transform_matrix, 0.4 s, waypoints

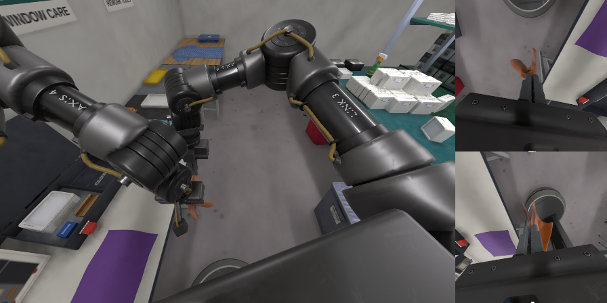R 457 -3 218, -20 7 -98, -29 -96 -1, 3. L 352 29 216, 20 -6 -98, 29 96 0, 2. Base. Head -17 48. Camera 126 -24 670, 64 -20 -75, -29 -96 0
right matrix: 0.936 -0.293 -0.197 0.457 -0.285 -0.956 0.068 -0.003 -0.209 -0.007 -0.978 0.218; gripper: 0.003
left matrix: -0.936 0.289 0.200 0.352 0.283 0.957 -0.058 0.029 -0.208 0.003 -0.978 0.216; gripper: 0.002
base: 0.000 0.000 0.000
head: -0.299 0.841

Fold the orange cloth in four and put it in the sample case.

right matrix: 0.935 -0.294 -0.197 0.456 -0.286 -0.956 0.067 -0.001 -0.208 -0.006 -0.978 0.218; gripper: 0.001
left matrix: -0.936 0.289 0.200 0.352 0.283 0.957 -0.059 0.030 -0.208 0.002 -0.978 0.216; gripper: 0.005
base: 0.000 0.000 -0.038
head: -0.296 0.841
